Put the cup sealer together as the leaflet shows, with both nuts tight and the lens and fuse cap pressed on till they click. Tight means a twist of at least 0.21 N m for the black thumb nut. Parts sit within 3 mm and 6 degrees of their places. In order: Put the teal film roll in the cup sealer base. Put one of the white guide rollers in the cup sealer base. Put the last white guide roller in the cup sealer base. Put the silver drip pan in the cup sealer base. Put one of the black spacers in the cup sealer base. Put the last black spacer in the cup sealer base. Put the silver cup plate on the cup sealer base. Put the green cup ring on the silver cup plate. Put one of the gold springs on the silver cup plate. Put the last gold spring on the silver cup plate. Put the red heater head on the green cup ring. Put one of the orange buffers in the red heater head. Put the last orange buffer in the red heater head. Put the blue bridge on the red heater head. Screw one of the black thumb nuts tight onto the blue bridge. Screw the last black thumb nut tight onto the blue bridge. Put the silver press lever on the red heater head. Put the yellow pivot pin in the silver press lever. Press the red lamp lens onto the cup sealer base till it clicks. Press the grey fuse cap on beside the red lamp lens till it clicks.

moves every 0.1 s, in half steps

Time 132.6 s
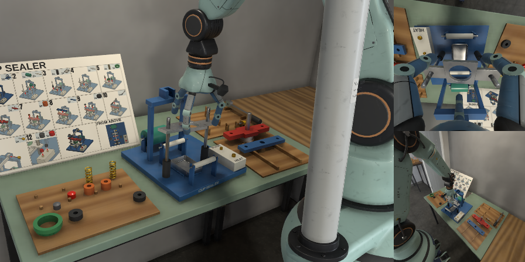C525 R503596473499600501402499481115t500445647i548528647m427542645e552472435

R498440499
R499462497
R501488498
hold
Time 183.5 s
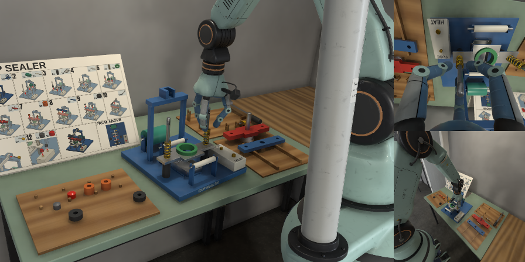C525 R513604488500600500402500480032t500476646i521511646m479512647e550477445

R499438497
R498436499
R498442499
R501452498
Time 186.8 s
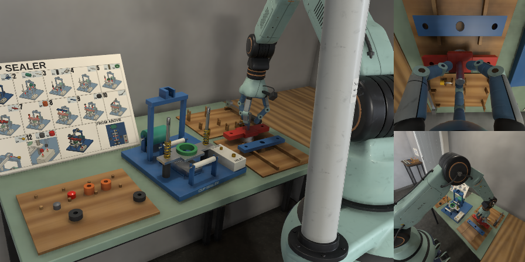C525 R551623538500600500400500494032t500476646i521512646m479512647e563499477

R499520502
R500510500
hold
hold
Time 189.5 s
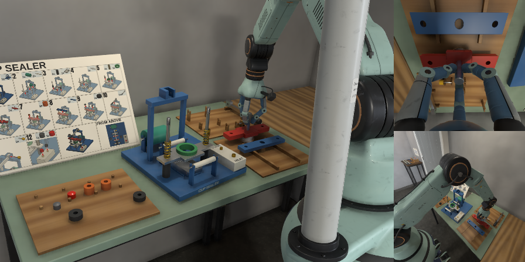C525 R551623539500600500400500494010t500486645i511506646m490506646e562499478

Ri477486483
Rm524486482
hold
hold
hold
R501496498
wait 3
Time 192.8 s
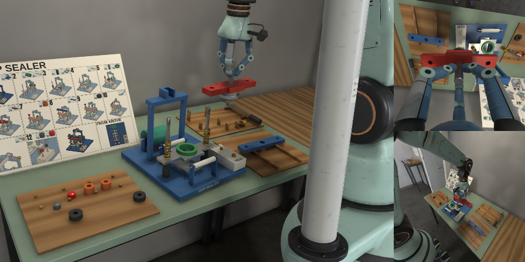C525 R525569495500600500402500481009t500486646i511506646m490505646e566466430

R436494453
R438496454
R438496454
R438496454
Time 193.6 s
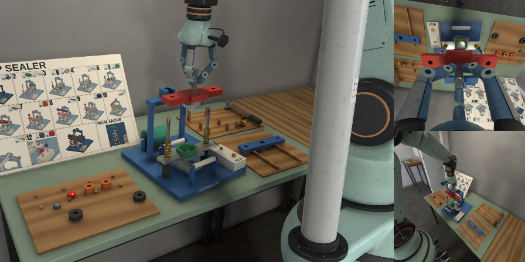C525 R500571477500600500402500481009t500486646i511506646m490505646e560467428

R490530493
R497526496
R501520498
R502512501
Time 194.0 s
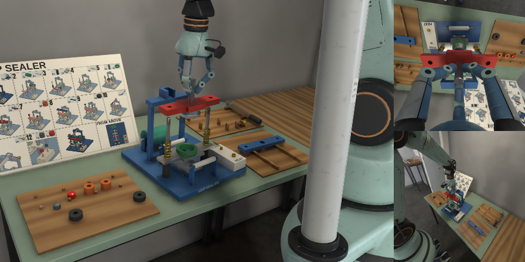C525 R500577476500600500402500481009t500486646i511506646m490505646e558469430

R502504501
hold
Ri478484483
hold
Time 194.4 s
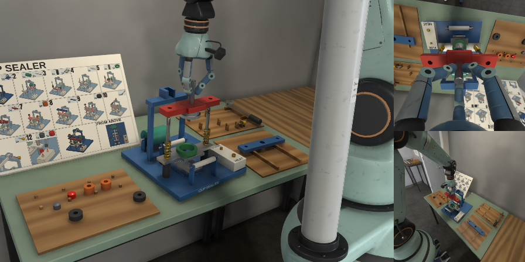C525 R500578476500600500402500481009t500486646i512506646m490505646e557469430

R500498500
R500500500
R500502500
R499502502501498498500
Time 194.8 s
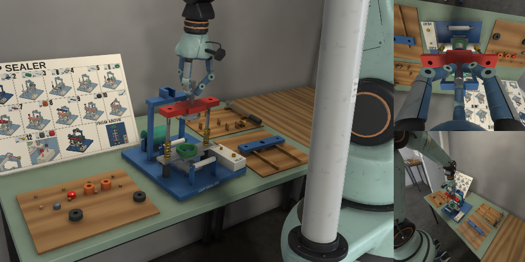C525 R500578476500600500402500480009t500486646i512506646m490505646e557469430

R499504502
R500504500
R500504500500498500500
R500504500
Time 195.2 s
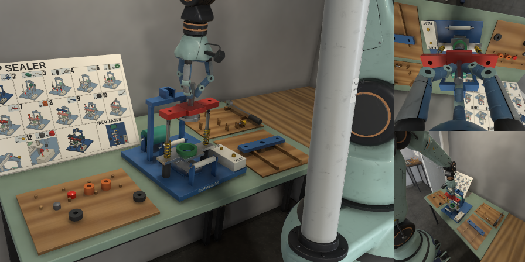C525 R499580476501600500402501479009t500486646i512506646m490505646e556469431

R500504500
R500504500
R500504500
hold
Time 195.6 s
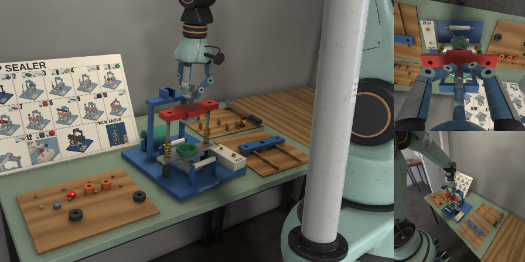C525 R499581476501600500402501479009t500486646i512506646m490505646e556470431

R500502500
hold
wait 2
R500498500
R500500500
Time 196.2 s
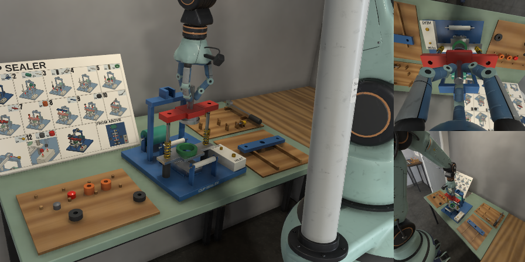C525 R499581476501600500402500479009t500486646i512506646m490505646e555470432

R501502498501502498500
R500504500
R498504499
R500506500
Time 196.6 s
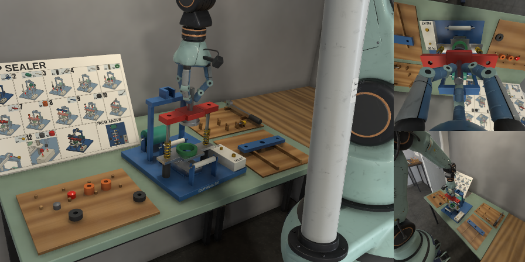C525 R499583476501600500402501480010t500486646i512506646m490505646e555470432

R500506500
R500504500
R500502500
R500502500
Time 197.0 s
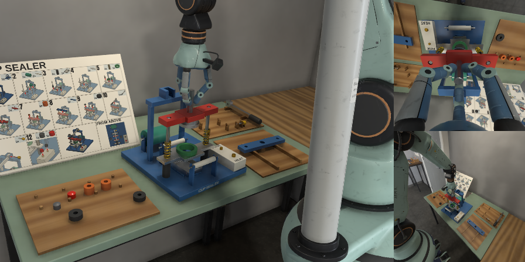C525 R499584476501600500402501480010t500486646i512506646m490505646e554470433

hold
hold
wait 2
R498498499500502500500
hold
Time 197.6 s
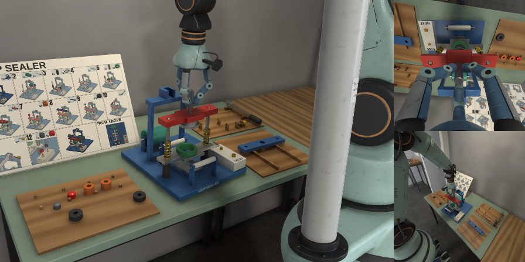C525 R499585476501600500402501481010t500486646i512506646m490505646e554471433

hold
R501500498
hold
R501500498
R500500500
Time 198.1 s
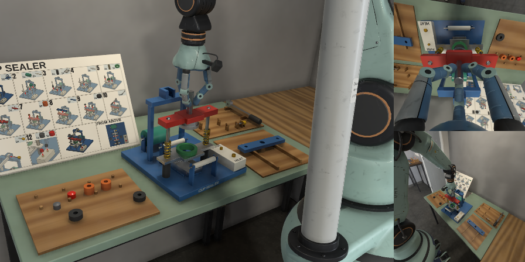C525 R499585476501600500402501481010t500486646i512506646m490505646e554471433

R500502500
hold
R500500500
hold
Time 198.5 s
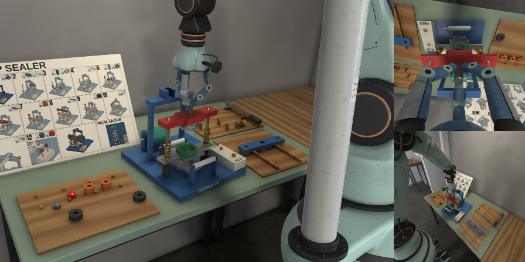C525 R499586476501600500402501481010t500486646i512506646m490505646e553471433

hold
hold
R501500498
R501502498
R500506500
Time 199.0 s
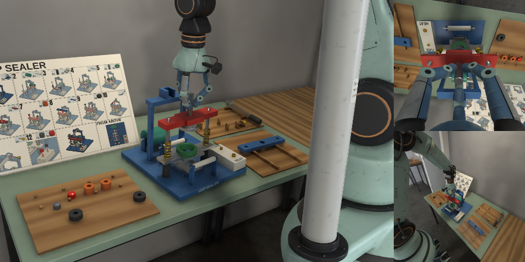C525 R499587476501600500402501481010t500486646i512506646m490505646e553471433

R500510500
R500512500
R500514500
R500518500
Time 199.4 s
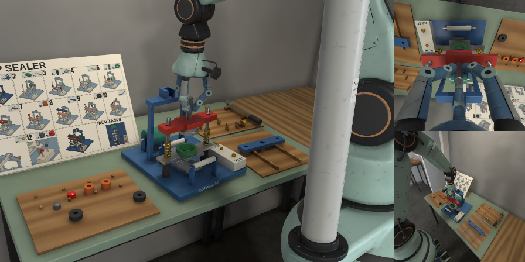C525 R499590476501600500402501481010t500486646i512506646m490505646e552472434

R500522500
R500522500
R500522500
R500518500
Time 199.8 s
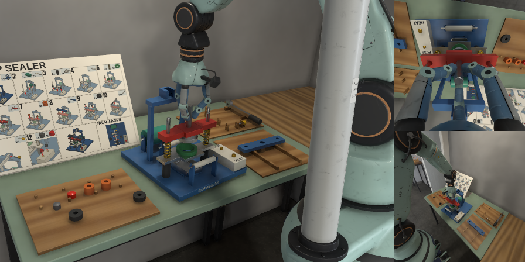C525 R499595476501600500402501481010t500486646i512506646m490505646e549474436

R500514500
R500510500
R500506500
R501504498m522485483
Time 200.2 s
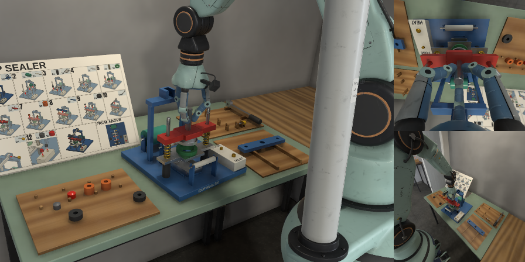C525 R499597476501600500402501481009t500486646i512505646m490505646e548474437

R501506498
hold
R500506500
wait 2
Rt500515492i483488488m517488488
R503504499t500505498i494496497m506496497
R503502499t500499500i501500500m499500500
R500500500t500497500i503501500m497501500
R502492501t500495500i504502500m496502500
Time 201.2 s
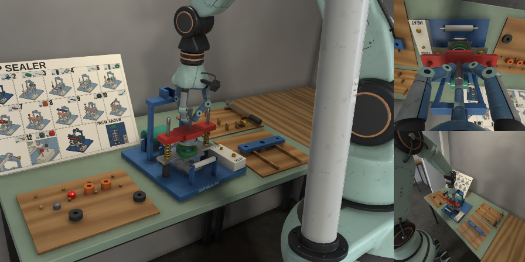C525 R499597476501600500402501481014t500484646i513507646m488506646e548474437

R503480499t500487500i511507500m487508500
R504468497499500502500t500490500
R501460498t500494500i507505500m492506500
R503458499
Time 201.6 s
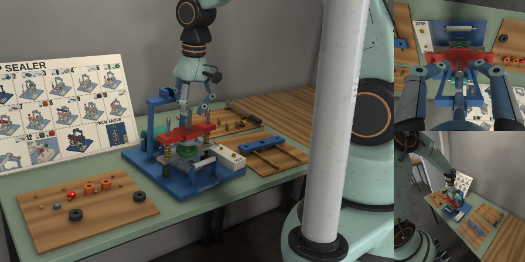C525 R499591476500600500402500481037t500473646i523513646m477513646e551472435

R501460498
R503470499i500500501
R502478501
R499490502499500502500
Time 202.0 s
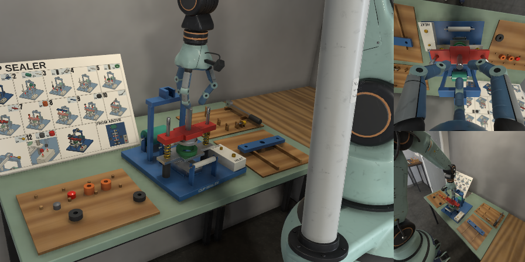C525 R500584476500600500402500481038t500473646i524513647m477514646e555470432

hold
R500500500500500500500
hold
R498500499
R484500492500496500500
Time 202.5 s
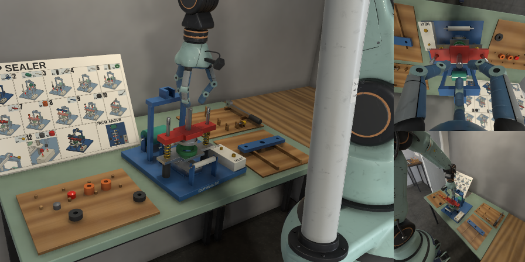C525 R500583476500600500402500481038t500473646i524513647m477514646e555470432

R467500481500490500500
R449502473500484500500
R436502466500480500500
R425502461500478500500
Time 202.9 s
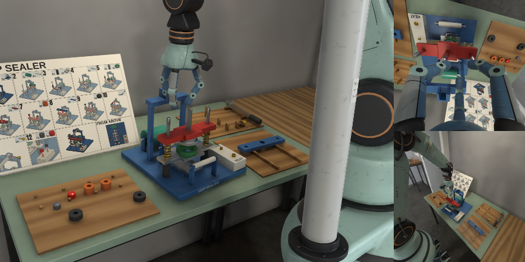C525 R489584470500600500405500470038t500473646i524513647m477514646e550472432

R420502459500478500500
R420508459499478502500
R420516459499480502500
R425528461499482502500
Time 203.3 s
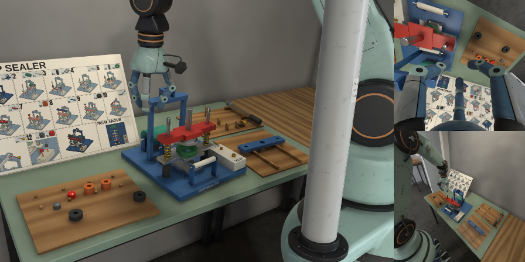C525 R472585461500600500411500455038t500473646i524513647m477514646e539477432

R430538466499486502500
R436554471499490502500
R445566475
R452574479502498501500
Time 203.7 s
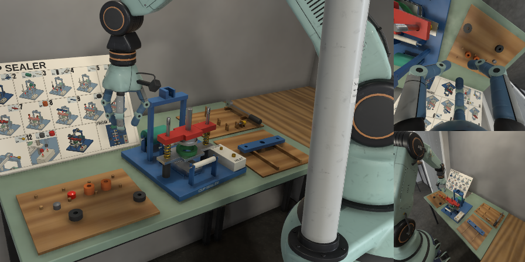C525 R458597454500600500414500448038t500473646i524513647m477514646e526485432

R459580480
R463584484
R470584489499500502500
R480576495
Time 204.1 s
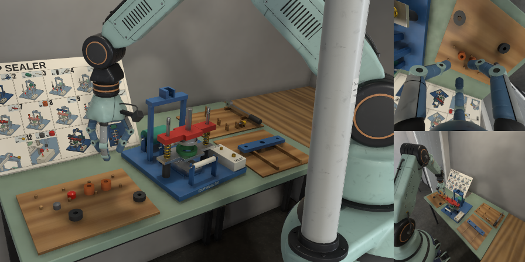C525 R450614451501600500415501448038t500473646i524513647m477514646e515497433

R491570496
R496552498
R501538498
R503520499
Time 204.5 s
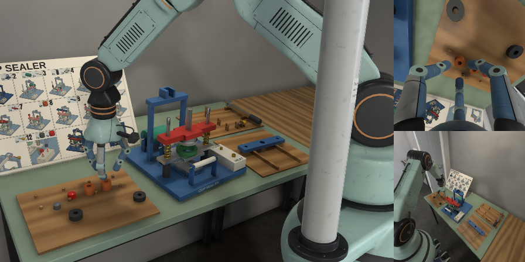C525 R449626450500600500415500448038t500473646i524513647m477514646e510504434

hold
hold
hold
R499504502
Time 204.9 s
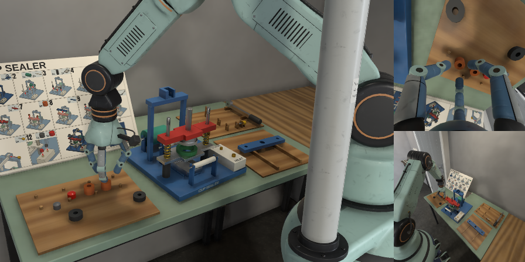C525 R449627450500600500415500448038t500473646i524513647m477514646e510504434

R499510502
R500516500
R498520499
R498522499
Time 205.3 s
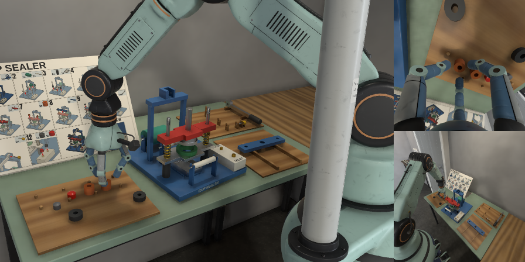C525 R449631450500600500415500448038t500473646i524513647m477514646e508506435

R498522499
R497516501
R499512502
hold
